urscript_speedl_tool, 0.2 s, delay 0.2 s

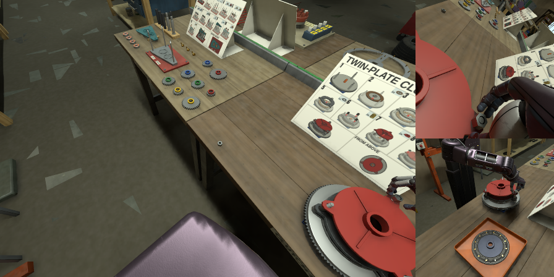R 501 449 124, -1 100 -1, -34 1 94, 27, tips 12 19 104, 20 59 105, 5 59 105, -9 34 55, -18 33 49. Base. Head 50 55. Camera 1427, 0 82 58, 100 0 0

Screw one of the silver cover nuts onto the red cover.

speedl(in_tool([0.001, 0.004, 0.001, -0.04, 0.00, -0.32]), a=5)
rq_move(170)
set_thumb([0.000, 0.000, 0.000])
set_index([0.000, 0.000, 0.000])
set_middle([0.000, 0.000, 0.000])
set_ring([0.000, 0.000, 0.000])
set_little([0.000, 0.000, 0.000])
set_base([0.000, 0.000, 0.00])
set_head([0.00, 0.00])
